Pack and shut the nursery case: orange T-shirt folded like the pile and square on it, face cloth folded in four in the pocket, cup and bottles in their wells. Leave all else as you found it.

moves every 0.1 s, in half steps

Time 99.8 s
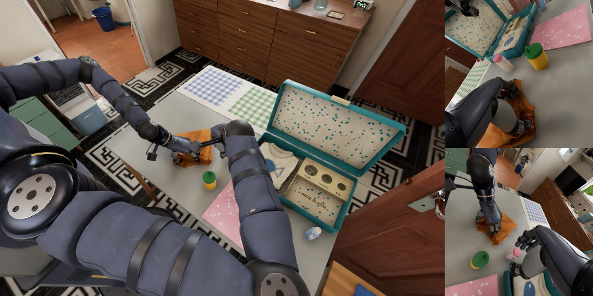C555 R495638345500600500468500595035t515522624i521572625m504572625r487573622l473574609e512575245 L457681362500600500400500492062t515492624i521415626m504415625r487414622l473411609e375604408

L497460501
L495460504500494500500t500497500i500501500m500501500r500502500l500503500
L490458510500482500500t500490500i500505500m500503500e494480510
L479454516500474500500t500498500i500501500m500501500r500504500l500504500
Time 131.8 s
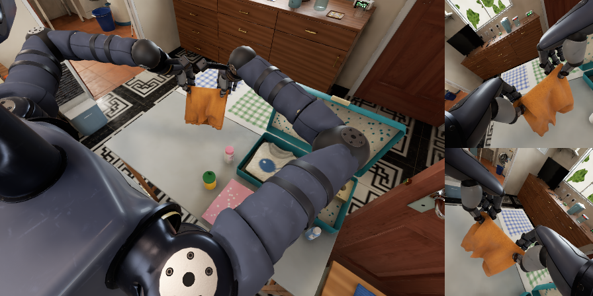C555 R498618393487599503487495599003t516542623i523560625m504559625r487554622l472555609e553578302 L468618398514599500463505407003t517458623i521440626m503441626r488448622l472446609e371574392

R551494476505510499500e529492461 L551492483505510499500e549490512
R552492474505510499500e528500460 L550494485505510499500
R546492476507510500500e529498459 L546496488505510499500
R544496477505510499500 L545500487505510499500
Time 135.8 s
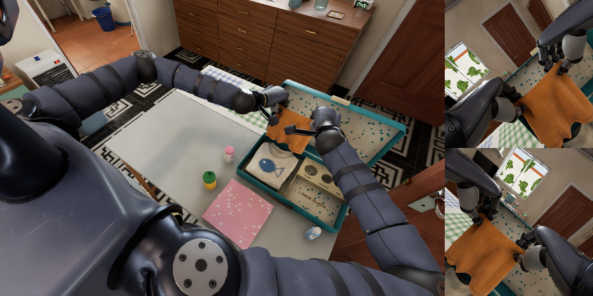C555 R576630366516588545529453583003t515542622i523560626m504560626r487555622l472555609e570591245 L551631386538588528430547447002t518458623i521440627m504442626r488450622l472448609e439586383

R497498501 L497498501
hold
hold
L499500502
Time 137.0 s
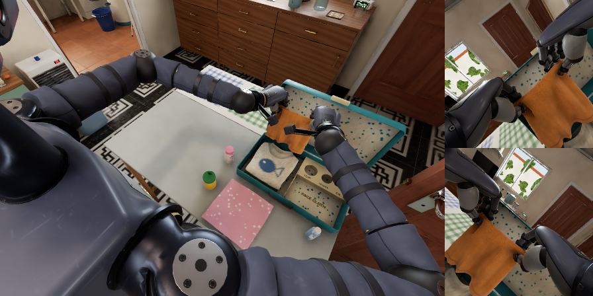C555 R576630367516588545529453583003t515542622i523560626m504560626r487555622l472555609e570591245 L551631386538588528430547447002t518458623i521440627m504442626r488450622l472448609e439586383

hold
hold
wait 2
R500500500 L502500501
R509502505 L510502506
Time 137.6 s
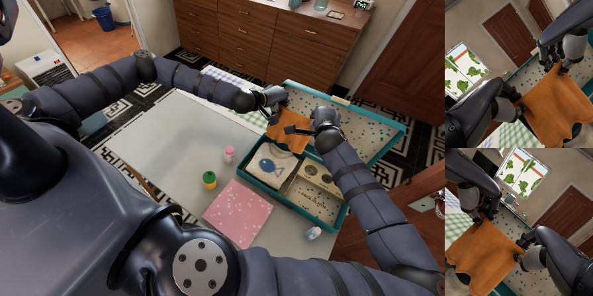C555 R576630367516588545529453583003t515542622i523560626m504560626r487555622l472555609e570591245 L552631387538588528430547447002t518458623i521440627m504442626r488450622l472448609e439586383

R516506512 L516506512
R516510512 L516508512
R512512507 L512510507
R503512502 L503512502
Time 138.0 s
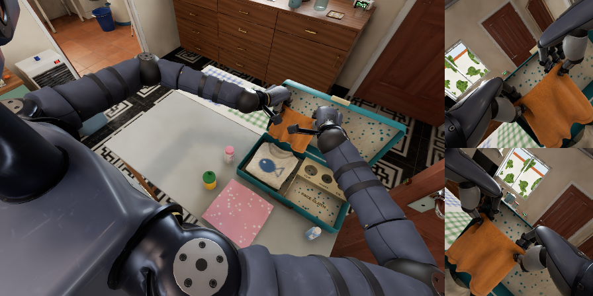C555 R579633369515588544529453583003t515542622i523560626m504560626r487555622l472555609e570592247 L555633389538588528430547447002t518458623i521440627m504442626r488450622l472448609e441587382

R498514496 L495516497
R492518493 L492518493
R490522490 L492520491
R489524487 L491524488e498510499
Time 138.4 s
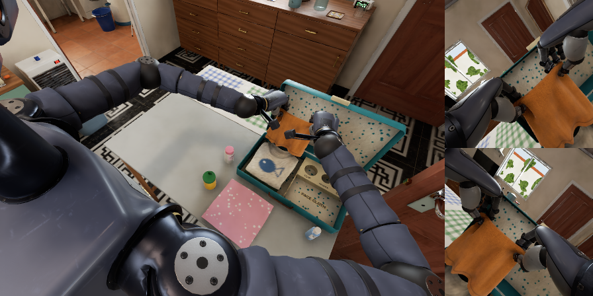C555 R578637367516588544529453583003t515542622i523560626m504560626r487555622l472555609e570594246 L553637387538588528430547447002t518458623i521440627m504442626r488450622l472448609e441590382

R490522485 L490526485e498508499
R489522482 L487524483
R488524481 L485524482
R488524481 L483522481
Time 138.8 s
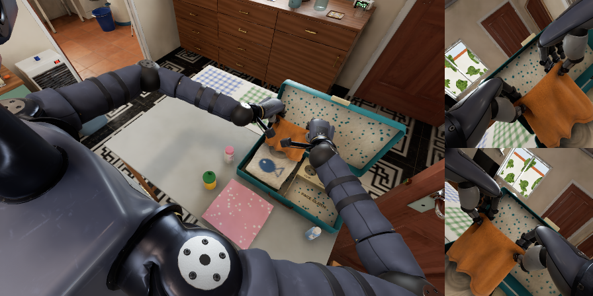C555 R576641364516588545529453583003t515542622i523560626m504560626r487555622l472555609e569597243 L551642384538588528430547447002t518458623i521440627m504442626r488450622l472448609e440592382

R486522480 L483520478
R483522478 L483520478
R482522476e497504482 L482524476
R480522475 L483524478
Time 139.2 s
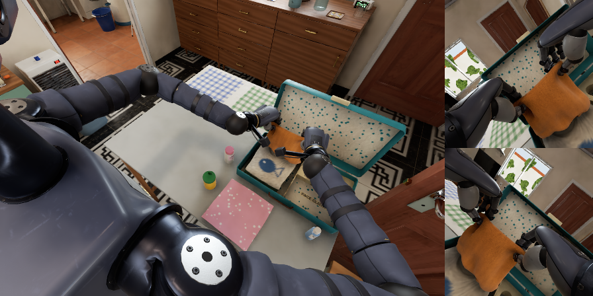C555 R572646359516588545529453583003t515542622i523560626m504560626r487555622l472555609e568599239 L547647379538588528430547447002t518458623i521440627m504442626r488450622l472448609e438596382

R482522476 L483524478
R482524476 L483524478
R482524476 L483524478e496508500
R482524476 L481526477e497510498
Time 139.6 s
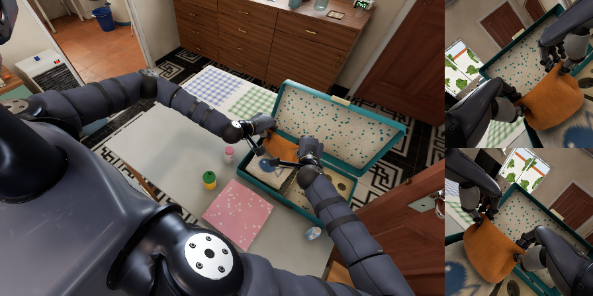C555 R568652353516588545529453583003t515542622i523560626m504560626r487555622l472555609e566601235 L543653374538588528430547447002t518458623i521440627m504442626r488450622l472448609e437599381

R482526476i497477490 L481524477
R480526475 L482526480
R481526477 L483528481
R483522481 L482528480
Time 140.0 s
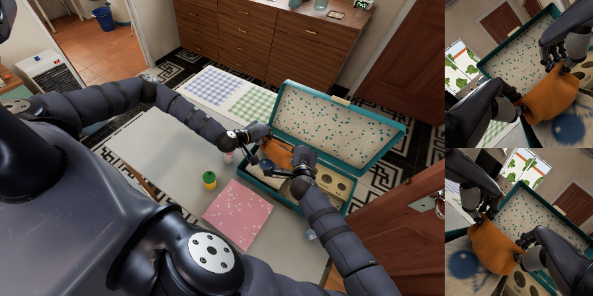C555 R564657349516588545529453583003t515542622i523560626m504560626r487555622l472555609e565603231 L540658369538588528430547447002t518458623i521440627m504442626r488450622l472448609e436603380

R483522481 L481524477
R484524479 L482522476
R484522479 L484522477e500512496
R486520480 L484522479
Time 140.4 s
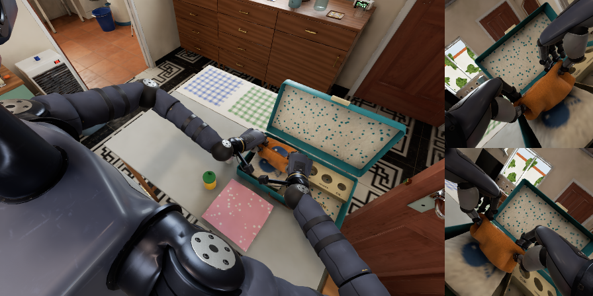C555 R560662344516588545529453583003t515542622i523560626m504560626r487555622l472555609e563605228 L535663364538588528430547447002t518458623i521440627m504442626r488450622l472448609e435607379

R486518480 L486520480
R485518482 L488520481
R487520483 L489518482
R488520484 L487516483
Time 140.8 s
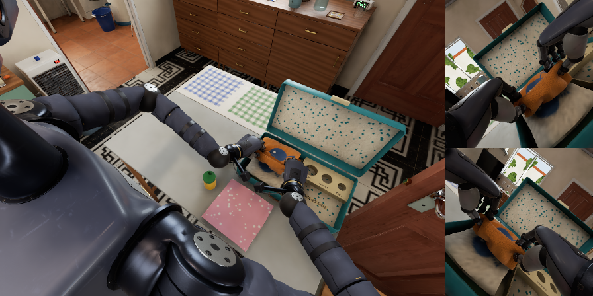C555 R558667340516588545529453583003t515542622i523560626m504560626r487555622l472555609e562607226 L533667360538588528430547447002t518458623i521440627m504442626r488450622l472448609e434611378

R487518486 L488514484
R492510491 L492510491
hold
hold
hold
